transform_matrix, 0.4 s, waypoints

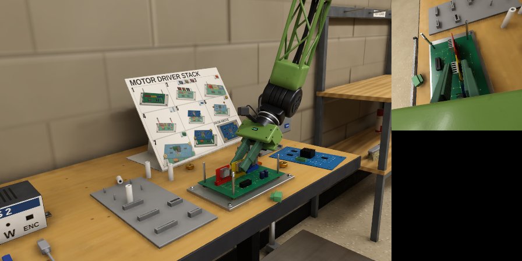R 882 103 844, 33 69 -64, 90 -43 0, 22. Base. Camera 649 840 1157, 41 -88 -26, -91 -41 -5
matrix: 0.277 0.902 0.331 0.882 0.582 -0.431 0.690 0.103 0.765 0.002 -0.644 0.844; gripper: 0.022
base: 0.000 0.000 0.000

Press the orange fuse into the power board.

matrix: 0.277 0.902 0.331 0.882 0.582 -0.431 0.690 0.102 0.765 0.001 -0.644 0.871
